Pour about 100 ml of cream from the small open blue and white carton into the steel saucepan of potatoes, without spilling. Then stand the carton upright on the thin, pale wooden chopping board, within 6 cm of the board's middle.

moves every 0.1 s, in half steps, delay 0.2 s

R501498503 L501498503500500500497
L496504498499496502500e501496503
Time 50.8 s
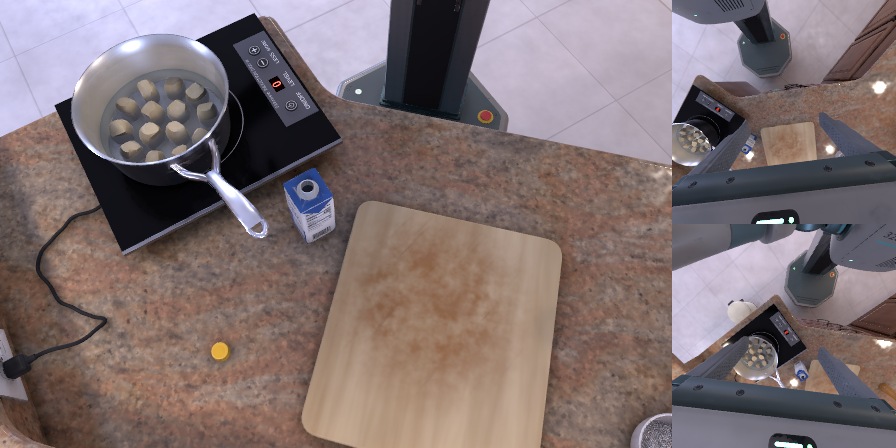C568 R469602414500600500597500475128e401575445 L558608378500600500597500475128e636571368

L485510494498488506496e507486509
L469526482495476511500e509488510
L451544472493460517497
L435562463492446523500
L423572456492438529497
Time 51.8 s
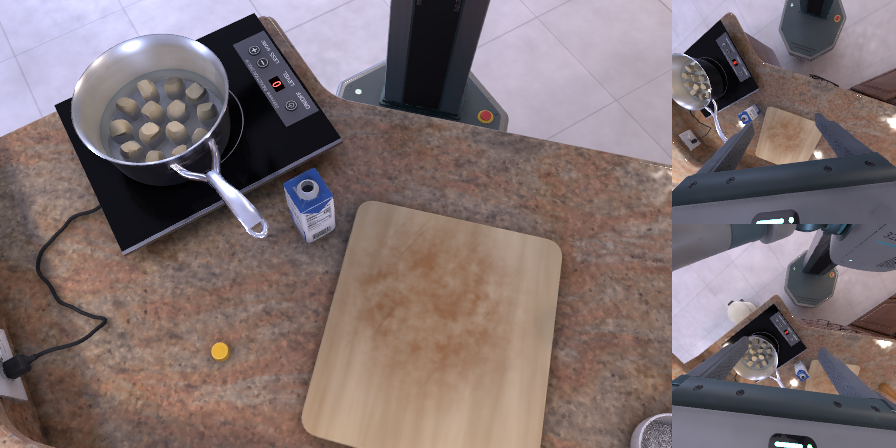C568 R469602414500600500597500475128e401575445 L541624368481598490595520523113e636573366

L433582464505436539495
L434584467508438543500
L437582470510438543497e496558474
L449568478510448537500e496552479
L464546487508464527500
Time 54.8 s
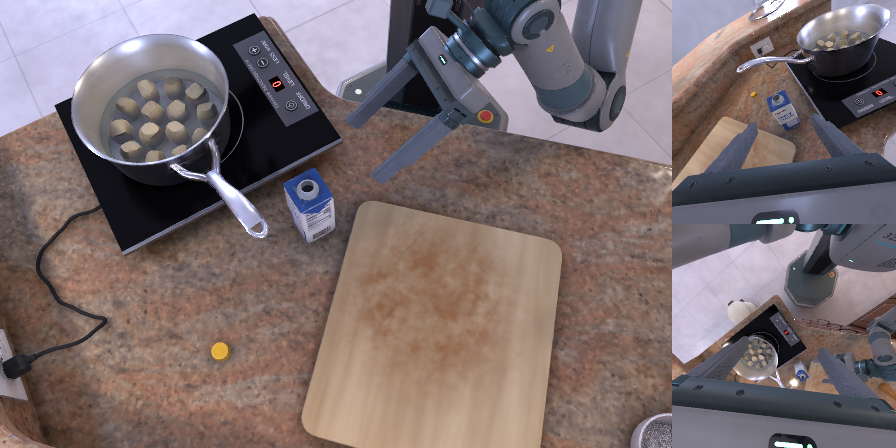C568 R469602415500600500597500475128e401575445 L506680348429560463467519593100e601706390

L494536493512482523500e458542597
Le477520553
hold
hold
hold
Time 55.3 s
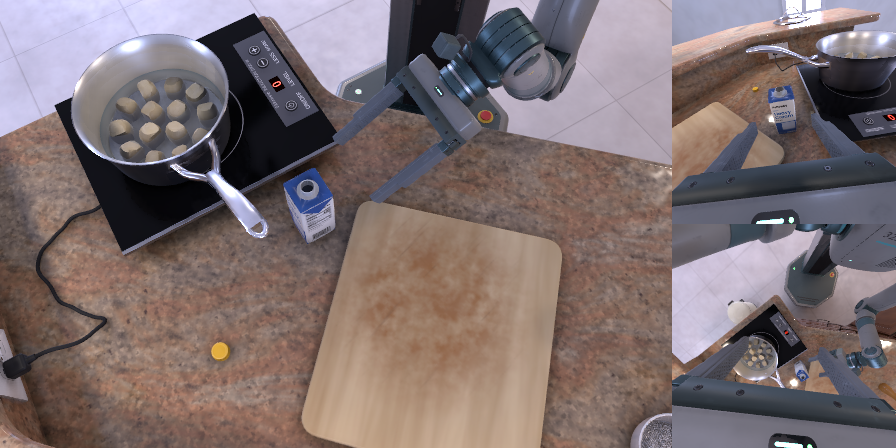C568 R469602415500600500597500475128e401575445 L503690347424550458452500588100e590720416

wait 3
L504498502
L505496504
hold
hold
L504498502
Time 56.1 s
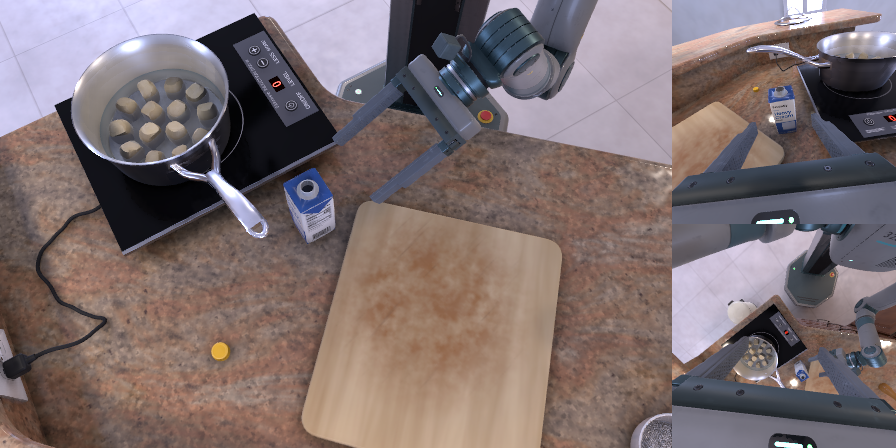C568 R469602414500600500597500475128e401575445 L503690347424550458452500588100e590721417

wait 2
L489508495e475502513
L473518486500498500500e446502529
L452534475500496500500e423500541
L434544465502494501500e439496526
L425550457e456492507
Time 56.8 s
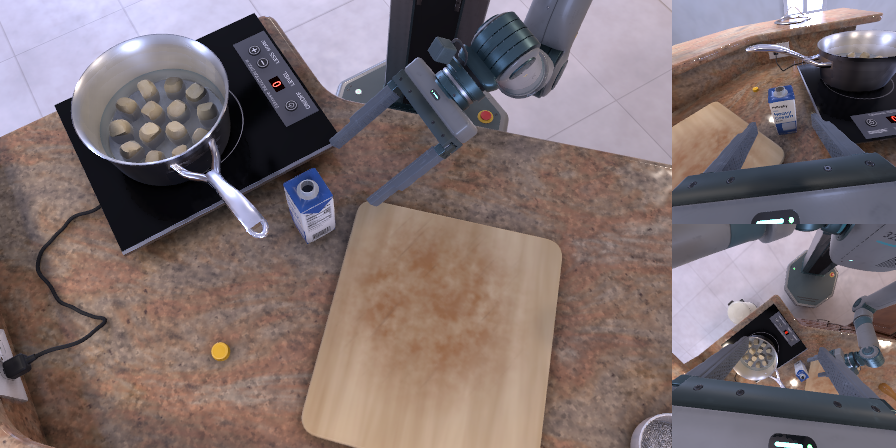C568 R469602414500600500597500475128e401575445 L501691346424550458451500587100e587721419

L420552453e477488483
L425548452e482486477
L431544457497498501496e479486478
L446534468
L460524481497500501496
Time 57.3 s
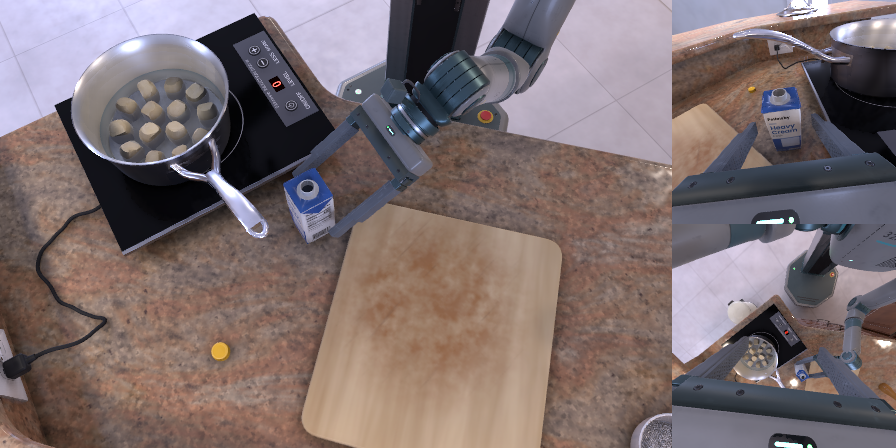C568 R469602414500600500597500475128e401575445 L486701337425550457449499586100e578719420

L478512490500500500500
L491504496500500500496
hold
L503498499500500500496
hold
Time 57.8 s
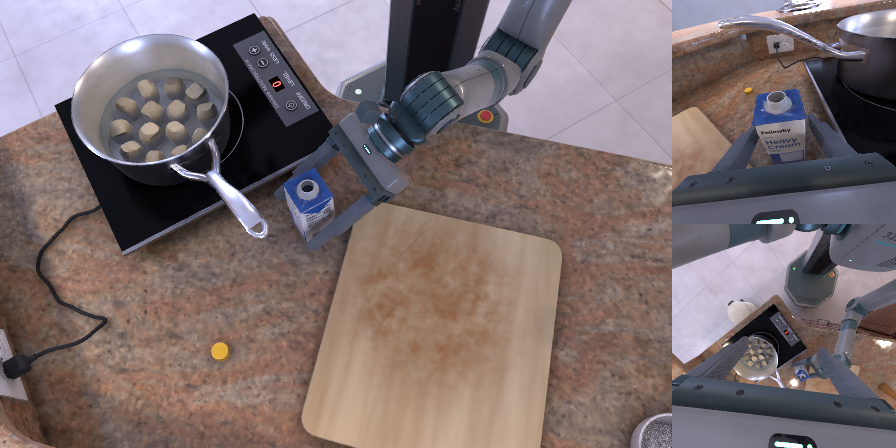C568 R469602415500600500597500475128e401575445 L479706333425550456449500586088e575718419

L504498502500500500496
hold
L504498502500500500496
hold
L502498501499500502496
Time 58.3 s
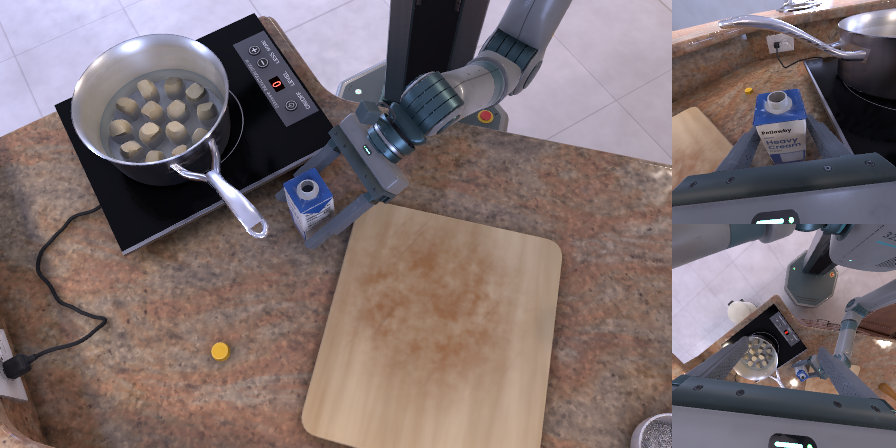C568 R469602414500600500597500475128e401575445 L480706333425550456449500586076e575718419

hold
L501498503500500500496
L503498503500500500500
L501498503500500500496
L502498501
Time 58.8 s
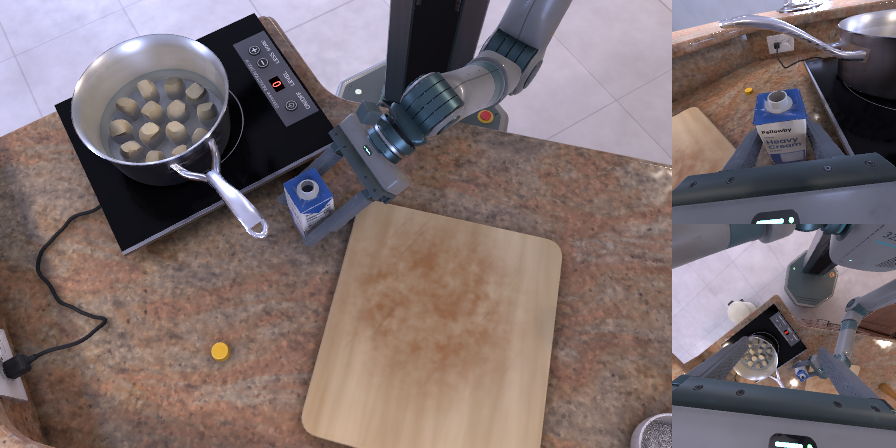C568 R469602414500600500597500475128e401575445 L480706333425550456449500586068e575718419

L502498501500500500496
hold
L504496502500500500496
hold
L504496502500500500496
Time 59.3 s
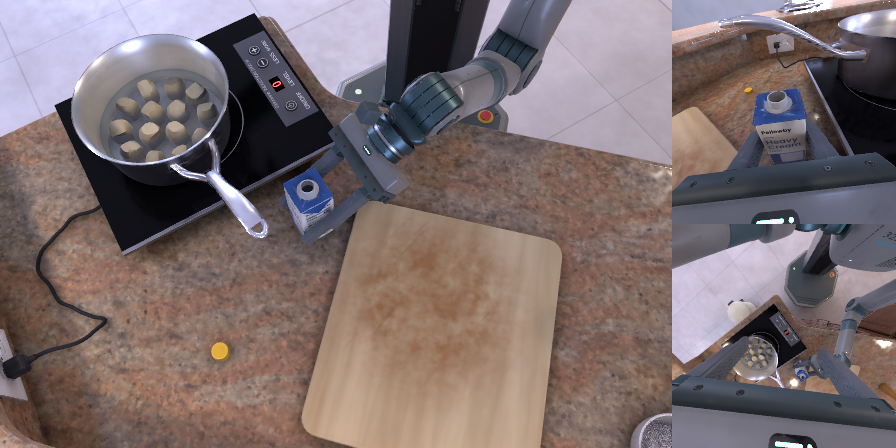C568 R469602414500600500597500475128e401575445 L479706333425550456449500586056e575718419

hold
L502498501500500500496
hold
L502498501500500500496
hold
